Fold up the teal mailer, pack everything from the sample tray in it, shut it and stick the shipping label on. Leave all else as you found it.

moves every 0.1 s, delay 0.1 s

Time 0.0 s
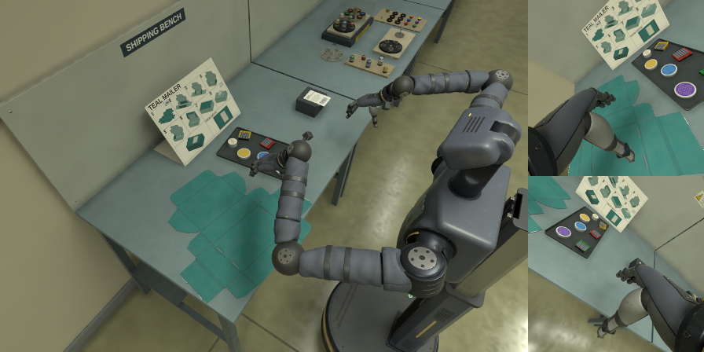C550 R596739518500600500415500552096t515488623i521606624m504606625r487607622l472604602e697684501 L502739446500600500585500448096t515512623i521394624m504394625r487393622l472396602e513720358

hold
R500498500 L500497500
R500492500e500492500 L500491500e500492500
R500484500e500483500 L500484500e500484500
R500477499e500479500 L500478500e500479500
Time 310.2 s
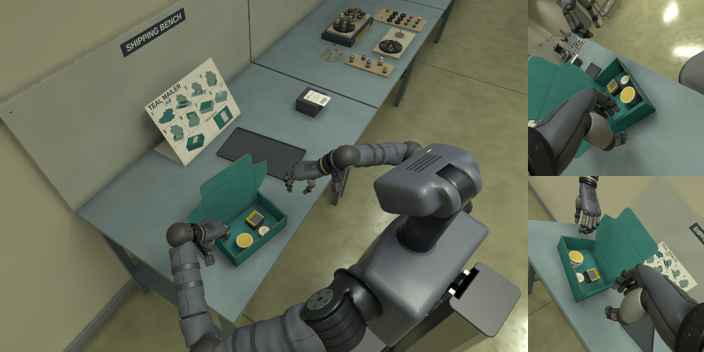C550 R519738428485598508404483521036t515522624i521572625m504575626r488572622l472574609e612727454 L457760389494600506426500433040t514481624i521426626m504426625r487425621l473423609e462730300

R451498484503515508500t502518495i500488497m500492498 L501510498
R451493487504515508500t500503500i500498500m500496500 L501512499
R452486493504516507500t501509499i500497500m500498500e444498482 L500516500
R459475500503516507500t499492502i500504501m500500501 L500512500
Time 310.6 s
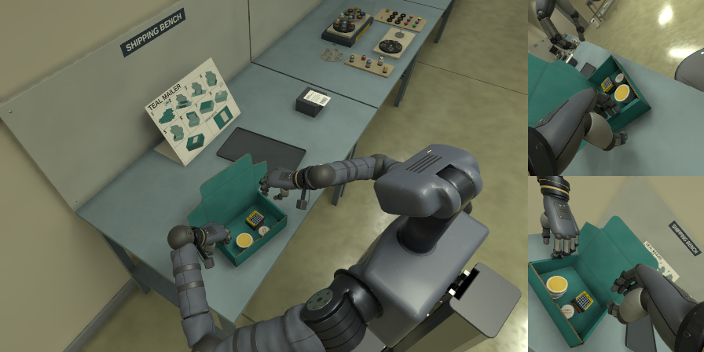C550 R497735423477596517414471542023t516530623i521566624m504569625r488570622l472572609e586731446 L457765389494600506426500432040t514481624i521426625m504426625r487425621l473423609e463732299

R467465505503515508500 L499509499
R472459510503515508500i500503501
R475457513503515507500 Li500498501
R474460518502513506500
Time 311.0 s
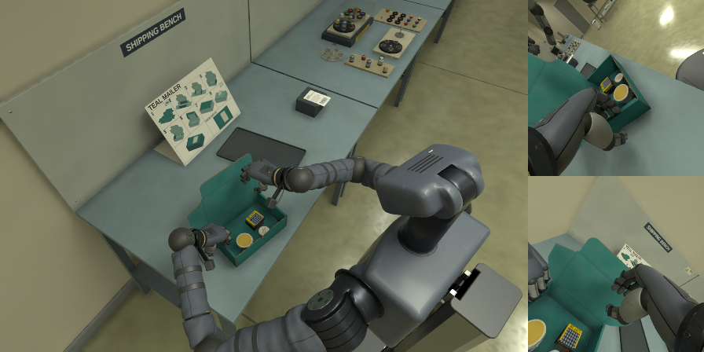C550 R483719426471592528430460559029t515525624i521569625m504569625r488570622l472572609e569722441 L457766389495600508426502432039t514481624i521427625m504426625r487425621l473423609e463732299

R471467522502509505500e478473497
R472481523502505503500
R477496521501502501500 Li500497501
R485503514
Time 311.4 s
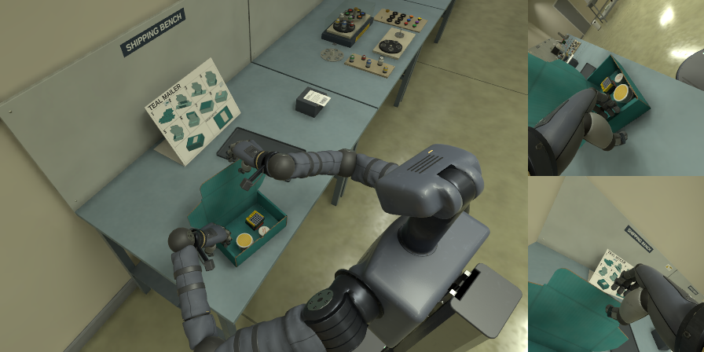C550 R472707435470589534440455566030t515524624i521569626m504569625r488570622l472572609e562714439 L457766389495600508426502432039t514481624i521427625m504426625r487425621l473423609e463732299

R494503507
R498502502
hold
Li500497501
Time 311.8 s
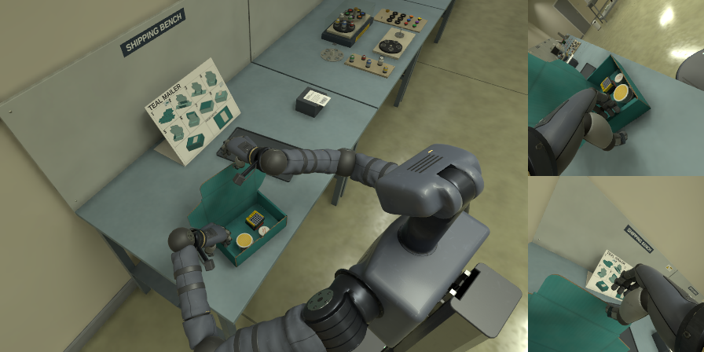C550 R469708437470589534440455566030t515524624i521569626m504569625r488570622l472572609e562714439 L457766389495600508426502432039t514481624i521426625m504426625r487425621l473423609e463732299

hold
Li500496501
R498502502
hold
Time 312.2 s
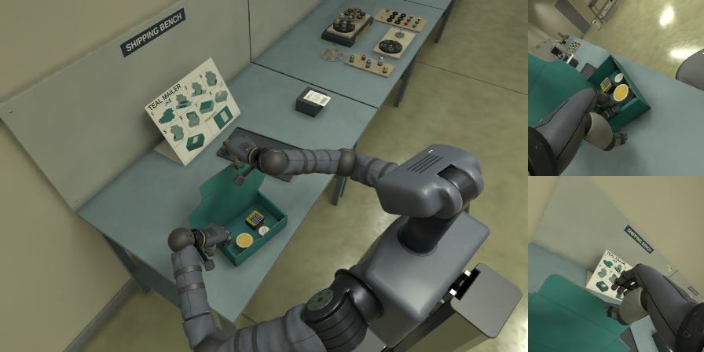C550 R469708437469589534440455566030t515524624i521569626m504569625r488570622l472572609e562714439 L457766389495600508426502432040t514481624i521426625m504426625r487425621l473423609e463732299

hold
R499510501t500501500i500498500m500498500r500498500l500498500
R499519501t500504500i500497500m500499500r500495500l500495500
R499523501t502517496i500491498m500496499 L499508500
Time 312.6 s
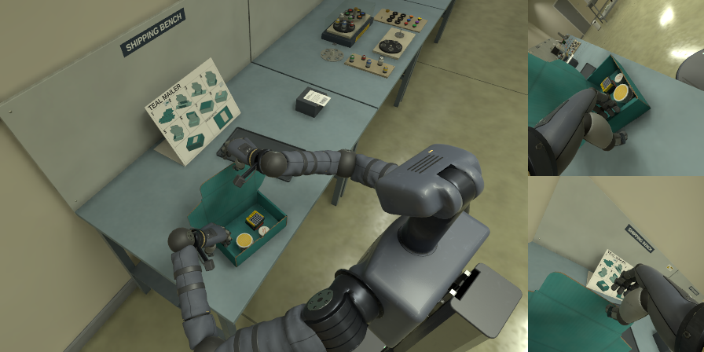C550 R469712437470589534440454566027t515526624i521568626m504568625r488568622l472570609e563717439 L457766389495600508426502432040t514481624i521426625m504426625r487425621l473423609e463732299

R500521500t500502500i500498500m500499500
R500513500t501512497i500493498m500495499
R499505501t499495502i500501501m500498501
Rt500505499i500497500m500498500
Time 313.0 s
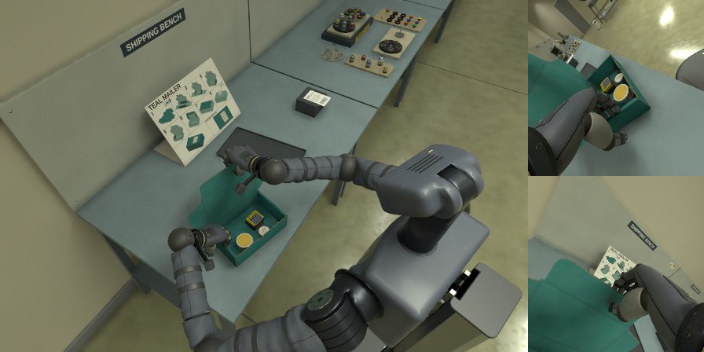C550 R470717437469589534440454566011t516536622i521561624m504564625r488565622l472567609e565720439 L457766389495600508426502432040t514481624i521426625m504426625r487425621l473423609e463732299

Rt499496502i500501501m500498500r500497500l500497500
Rt500504499i500497499
Rt500498501i500498500m500497500r500496500l500497500
Rt500504499i500498500m500499500l500497500
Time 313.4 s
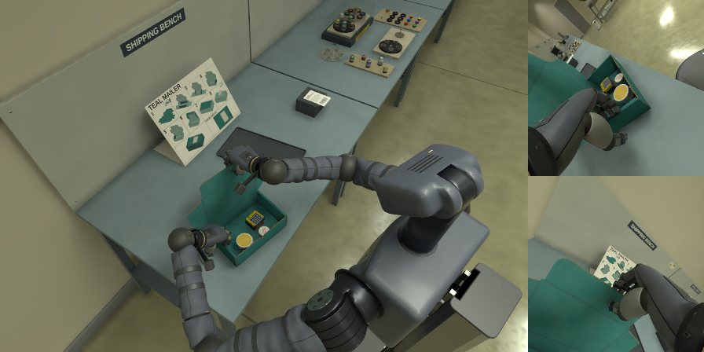C550 R470717437470589534440455566010t515536623i521560625m504562625r488562622l472564609e565720439 L457766389495600508426502432040t514481624i521426625m504426625r487425621l473423609e463732299

Rt502516494i500492497m500496498
Rt500502500i500499500m500499500
Rt501509497i500495498m500497499r500496500l501498500
Rt502516493i499491497m500495499 Li499497502
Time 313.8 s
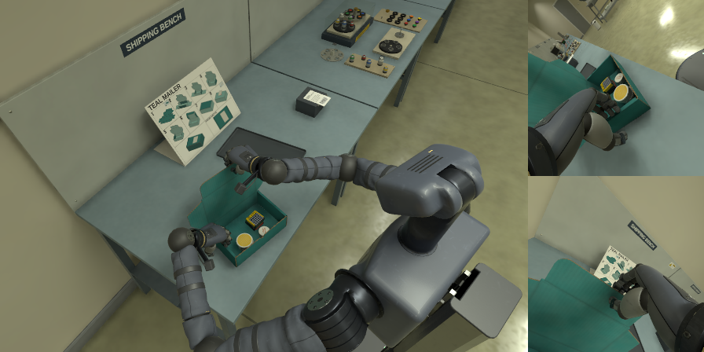C550 R470717437470589534440455566003t516541622i521557624m504559624r488559622l472563609e565720439 L457766389495600508426502432040t514481624i521426625m504426625r487425621l473423609e463732299

Rt503521489i499488495m501494497l501497499
Rt504526485i499485493m501494497r501494497l500496499
Rt504526485m501494497r501493497
Rt504527485i499483493m500493497 Li500496500
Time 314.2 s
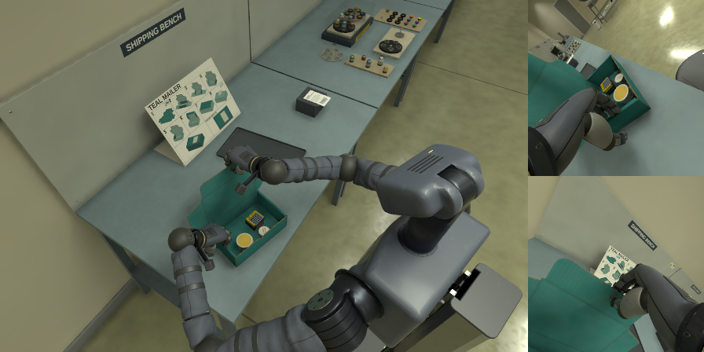C550 R470718437470589534439455565000t516543621i520556624m505557623r488557622l472562609e565720439 L457765389495600508426502433039t514481624i521426626m504426625r487425621l473423609e463732299

R499501501500501501500m500492497r500495498
R501503498504501504500l501496499
R505505495508501508500 Li500496500
R507506493509501509500i503483492r501494498e511509504
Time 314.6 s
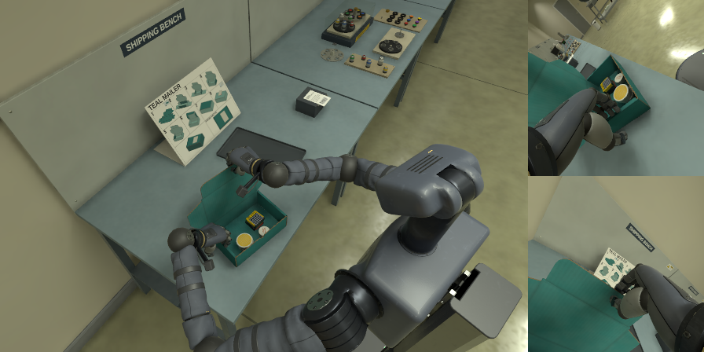C550 R471718436464585539442447562000t515543621i517555624m504556624r487557622l471562609e567722439 L457766389495600508426502433040t514481624i521425626m504426625r487425621l473423609e463732299

R506507494509501509500
R505509495509501509500
R504511496508501508500
R503512497508501508500
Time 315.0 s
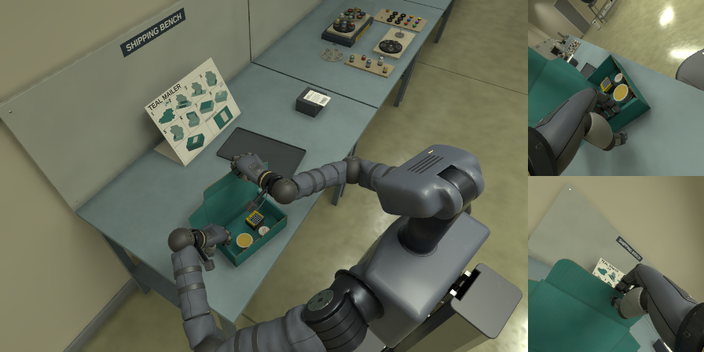C550 R474718433454573550450432554000t515544621i517555624m504556624r487557622l472563609e571726440 L457766389495600508426502432040t514481624i521425625m504426625r487425621l473423609e463733299

R503514498508501508500
R503519497507501507500 Li501497501
R504524496507501507500
R504528497506501506500t505526485i503483492l501496499
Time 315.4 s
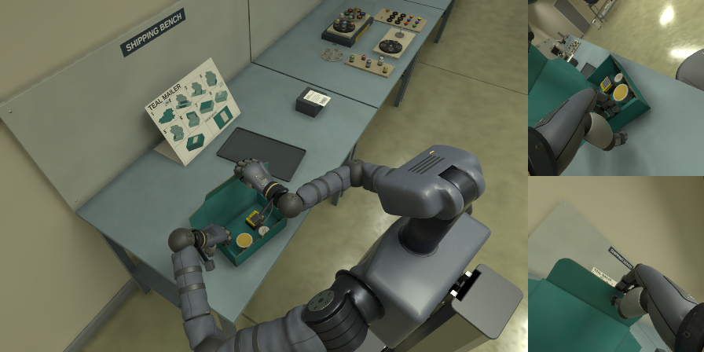C550 R476721430446559559460419543000t515546620i517557624m504557624r487558622l472563609e575730440 L457766389495600508426501432040t514481624i521425625m504426625r487425621l473423609e463733299

R502528498504501504500t504522488i503484493m500492496e509511497
R502524499502501503500t503516492i503487495m500494497r500495498e506508497
R502520499502500503500t502511495i502491497m500496499r500497499
R502519499t500505498i500497499m500499500r500499500
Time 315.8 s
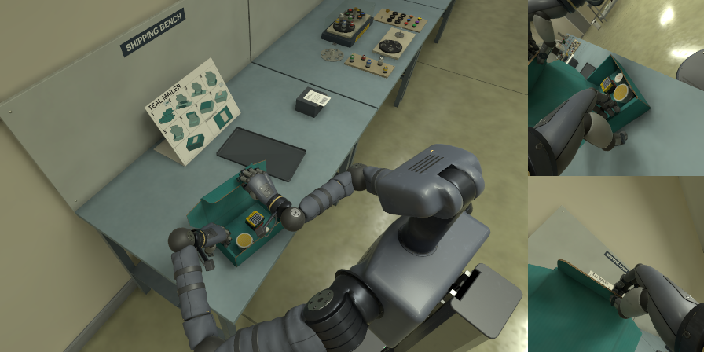C550 R478728428442551563465414538000t516543621i519557624m504557624r487557622l473560608e578734439 L457766389495600508426502432040t514481624i521426625m504426625r487425621l473423609e463732299

R501519499t499502499i499501500m500501500r500501500l500501500
R500519499t499501498i499502500m500502500r500503500l500503500
R500519500t500503498i499500500m500499500r500501500l500501500
R499519501t500502499i499500500m500499500r500501500l500502500
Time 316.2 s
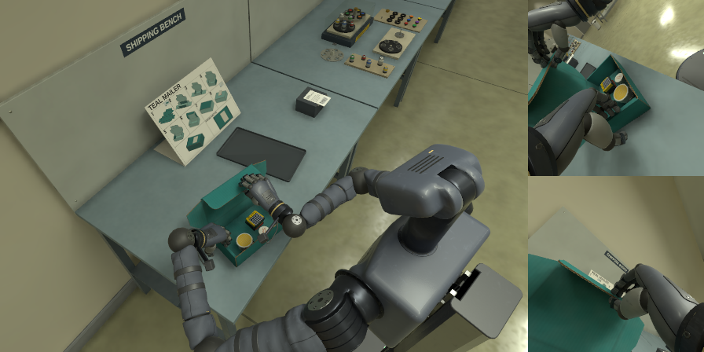C550 R479733427442551564466414537008t515539622i518561625m504563625r487560622l473562608e579737437 L457766389495600508426502432040t514481624i521426625m504426625r487425621l473423609e463732299

R498520502t500497499i499504499m501502499r501505500l500506500
R497521503t500487501i501512500m501508499r500513499l500511501
R497519504t500490501i502507500m501501499r500508499l500505501e501502499
R496517504t500485502i503513500m500506499r500510499l500509500
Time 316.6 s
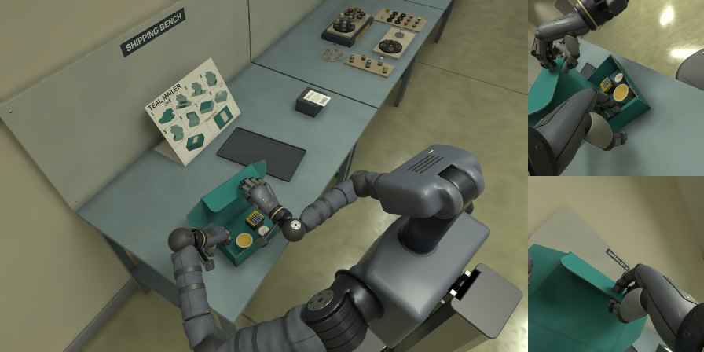C550 R479740428442551564466414538029t515529623i518571625m504574626r487570622l473570609e580738436 L457766389495600508426502432040t514481624i521426625m504426625r487425621l473423609e463732299

R495515504t500491501i503509500m500503499r500505500
R496512504i502502501
Rt500501501i501496501m500496500r500497500l500499500
R504496496i500495500m500495500r500497500
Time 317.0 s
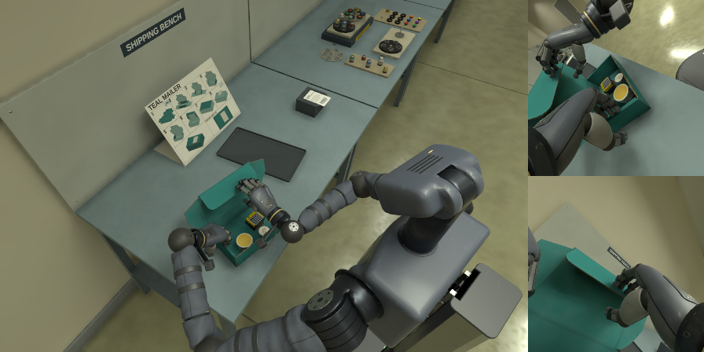C550 R478743429442551563466414538044t515520624i521578626m504580625r487574622l473576609e581739436 L457766389495600508426502432040t514481624i521426625m504426625r487425621l473423609e463732299

R510484489i500494499m500495500
R510476489t500501500i500498500m500498500e497495503
R507472491t501507499i500496500r500499500l500498500e494492504
R508468490t501507498e493493502
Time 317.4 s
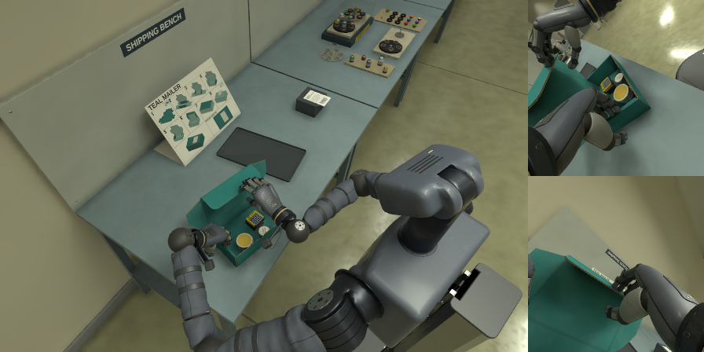C550 R482733424442552563465414538036t515524625i521574626m504576625r487572622l473574609e580737437 L457766389495600508426502432040t514481624i521426625m504426625r487425621l473423609e463733299

R510469488t500508498i500495499m500498499r500497500l499497500e493494501
R507481492t499495501i500499500m500495500r500501500l499501500 Li500497500
Ri500501500r500501500
R499500501l500502500
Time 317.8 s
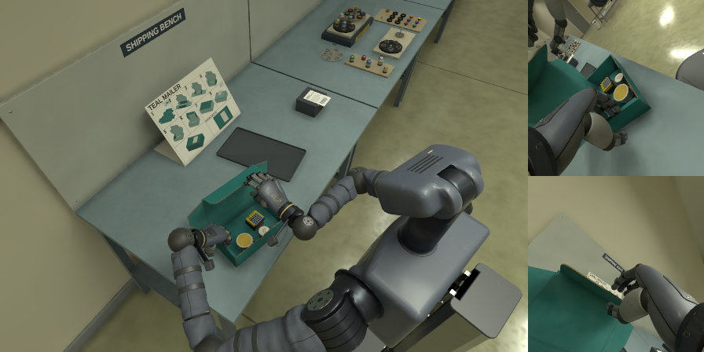C550 R485724420442552563465415538032t515525624i521571625m504572625r487572622l472573609e578736437 L457766389495600508426502432040t514481624i521425625m504426625r487425621l473423609e463733299

hold
Li499498501
hold
R502499505498500499500t501504499i500499500r500498500l500498500 L499503498t501495500i500503501m500505500r500505500l500505500
R508496512495499498500t501509498i500497499m500498499 L497496495499498500500
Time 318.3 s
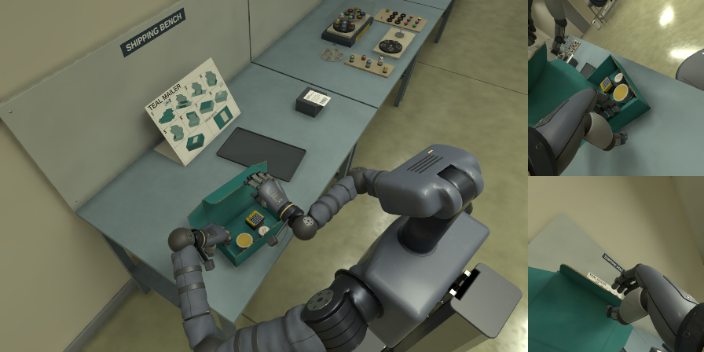C550 R486724421442553563465415539033t515523625i521571625m504571625r487571622l472573609e578735438 L457766389495600507426501432038t515480624i521425625m504427625r487426621l473424609e463732299

R516493520487497496500t500503499i500499500m500499500 L496485492499491497500i500505500
R523488526478495493500t500505499i500498500m500499500e528492521 L495473490499480492500t500496500i500503500m500501500
R526486529473493491500t500496501i500500501e531487524 L494468490499473489500t501488497i500506498m500503499
R526486530471493491500t500496501e533486523 L491468491500472488500t500497499i500503499m500501500
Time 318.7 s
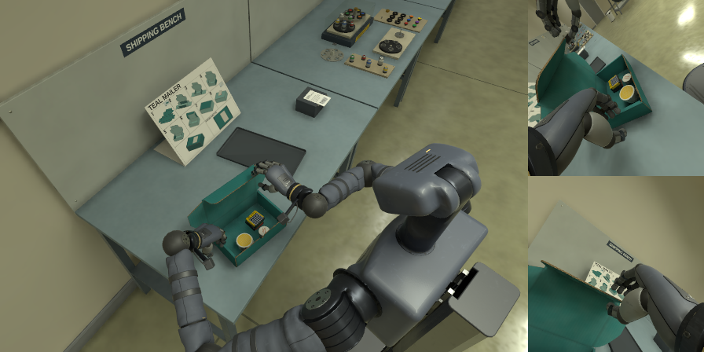C550 R495720431445573540454434559026t515529623i521569625m504570625r487570622l472572609e590732446 L455756385504600506447507415026t515472624i521431625m504431625r487430621l473428609e463730292

R523490532471493491500e534486520 L489470493500472487500t500504500i500499500
R518494535471492491500 L487470495499472487500t499507502i500498501m500499501
R510501537471492490500 L487470496499472487500
R501509538471492490500 L488469496500472487500
